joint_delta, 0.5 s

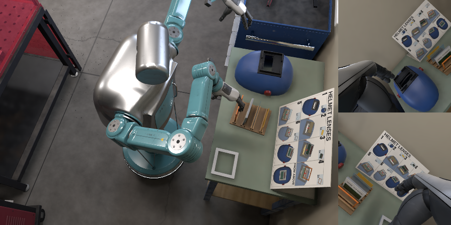R joints 127 6 -84 108 -97 98 -79, 407 49 1136, 0 0 -100, 100 0 0, 96, tips 15 -12 123, 21 106 124, 4 106 125. L joints 78 101 -17 127 107 -97 34, 313 394 1201, 0 0 -100, -100 0 0, 96, tips 15 12 123, 21 -106 124, 4 -106 125. Torso joints 274. Base. Camera 456 -509 2244, -21 35 -91, 92 39 -6

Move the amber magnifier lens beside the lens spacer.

R463530487515457454511480t500515501i500484501m500485500 L452418545482475464556480t500485501i500516501m500515500 B500500500
